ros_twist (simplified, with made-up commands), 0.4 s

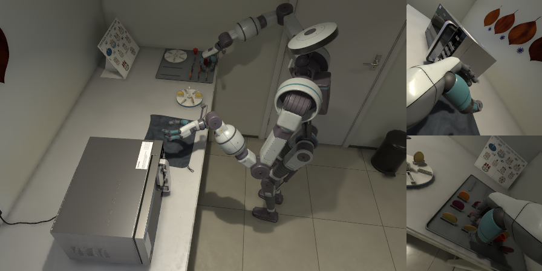R 720 -315 60, 0 0 -100, 97 26 0, 27, tips 21 35 153, 34 82 155, 9 83 154. L 647 481 190, 97 0 -26, 0 -100 0, 56, tips 21 -20 153, 34 -96 154, 9 -96 154. Base. Camera 40 1543 1439, 24 -64 -73, -93 -37 2

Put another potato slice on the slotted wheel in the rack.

right_twist: {linear: {x: 0.002, y: 0.000, z: -0.036}, angular: {x: 0.00, y: 0.00, z: 0.00}}
right_gripper: {position: 0.011}
right_thumb: {thumb_x: 0.000, thumb_y: 0.012, thumb_z: 0.000}
right_index: {index_x: 0.000, index_y: -0.012, index_z: 0.000}
right_middle: {middle_x: 0.000, middle_y: -0.014, middle_z: 0.000}
left_twist: {linear: {x: 0.000, y: 0.000, z: 0.000}, angular: {x: 0.00, y: 0.00, z: 0.00}}
left_gripper: {position: 0.056}
left_thumb: {thumb_x: 0.000, thumb_y: 0.000, thumb_z: 0.000}
left_index: {index_x: 0.000, index_y: 0.000, index_z: 0.000}
left_middle: {middle_x: 0.000, middle_y: 0.000, middle_z: 0.000}
cmd_vel: {linear: {x: 0.000, y: 0.000}, angular: {z: 0.000}}
